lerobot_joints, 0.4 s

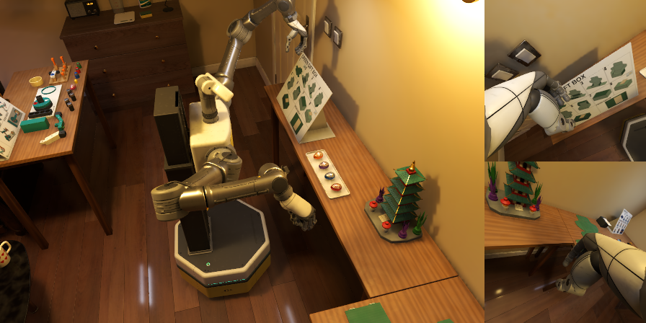R joints 72 143 -65 129 -87 65 -127, 327 -518 922, 0 0 -100, 77 -64 0, 18, tips 15 26 134, 17 75 135, 7 47 80, -11 44 71. L joints 119 83 -74 83 -74 112 -144, 481 330 1147, -34 -5 -94, -93 -13 34, 40, tips 14 -23 134, 25 -79 135, 6 -79 135, -12 -79 131. Torso joints 473. Base. Camera 101 -1311 1995, 4 73 -68, 99 -12 -8
{"right_j1.pos": 71.8, "right_j2.pos": 142.6, "right_j3.pos": -64.7, "right_j4.pos": 129.1, "right_j5.pos": -87.0, "right_j6.pos": 64.6, "right_j7.pos": -127.0, "right_grip.pos": 17, "right_thumb_x.pos": 14.6, "right_thumb_y.pos": 26.4, "right_thumb_z.pos": 134.0, "right_index_x.pos": 16.8, "right_index_y.pos": 74.6, "right_index_z.pos": 134.8, "right_middle_x.pos": 7.1, "right_middle_y.pos": 46.7, "right_middle_z.pos": 80.0, "right_ring_x.pos": -10.6, "right_ring_y.pos": 43.6, "right_ring_z.pos": 70.8, "left_j1.pos": 119.3, "left_j2.pos": 83.3, "left_j3.pos": -74.1, "left_j4.pos": 82.8, "left_j5.pos": -73.7, "left_j6.pos": 112.0, "left_j7.pos": -143.5, "left_grip.pos": 38, "left_thumb_x.pos": 14.0, "left_thumb_y.pos": -23.2, "left_thumb_z.pos": 134.4, "left_index_x.pos": 25.1, "left_index_y.pos": -79.1, "left_index_z.pos": 135.3, "left_middle_x.pos": 6.1, "left_middle_y.pos": -78.9, "left_middle_z.pos": 135.3, "left_ring_x.pos": -11.7, "left_ring_y.pos": -79.4, "left_ring_z.pos": 131.2, "t1.pos": 473.5, "forward.pos": 0.0, "left.pos": 0.0, "turn_left.pos": 0.0}

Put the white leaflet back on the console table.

{"done": true}
